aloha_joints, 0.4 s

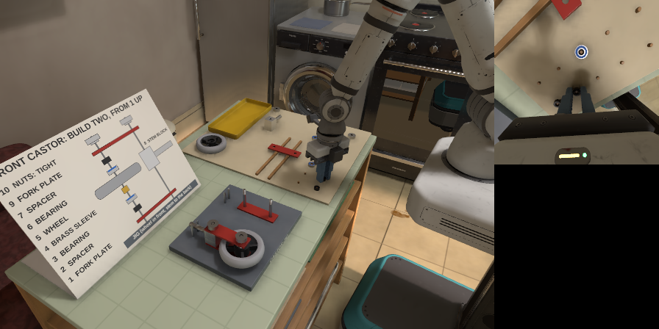R joints -31 29 131 0 20 56, 393 200 822, 0 0 -100, -41 -91 0, 15. Torso joints 480. Camera 87 975 1453, 48 -65 -59, -81 -59 -1
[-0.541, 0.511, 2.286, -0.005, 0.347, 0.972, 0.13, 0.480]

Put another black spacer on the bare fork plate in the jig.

[-0.543, 0.460, 2.290, -0.005, 0.394, 0.956, 0.06, 0.480]
